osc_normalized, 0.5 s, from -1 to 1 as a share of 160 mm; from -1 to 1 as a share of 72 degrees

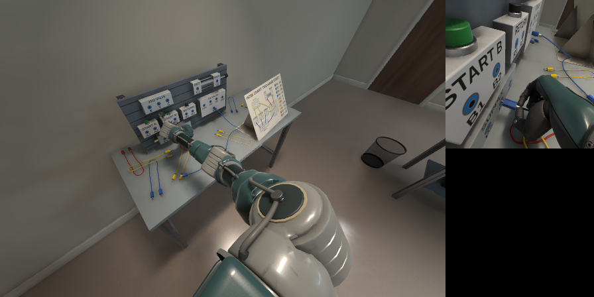R 715 -424 826, 46 -6 -89, -15 -99 -1, 0, tips 17 37 106, 19 52 108, 7 44 72, -10 40 63, -21 39 57. Base. Head -50 48. Camera 103 -65 1447, 43 -51 -74, -77 -64 0

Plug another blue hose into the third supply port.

[0.070, 0.010, 0.008, 0.000, 0.000, 0.000, 1.00, 0.000, 0.000, 0.000, 0.000, 0.000, 0.000, 0.001, 0.001, -0.028, 0.001, 0.000, -0.028, 0.003, 0.000, -0.015, -0.001, 0.000, -0.001, 0.000, 0.000]
